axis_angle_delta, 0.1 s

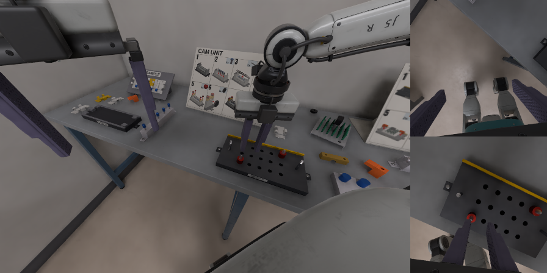R 342 -282 98, 0 0 -100, -52 -85 0, 31. L 372 31 248, 0 0 -100, 0 -100 0, 128. Base. Head -26 43. Camera 145 -36 404, 66 -32 -68, -44 -90 0

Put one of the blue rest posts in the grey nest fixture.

right position: -2.7 -3.6 0.6; rotation: 0.00 0.00 -1.00 3.0
left position: -0.1 0.0 0.0; rotation: 0.63 -0.76 -0.16 0.1
base: 0.0 0.0 0.0
head: 0.2 0.0
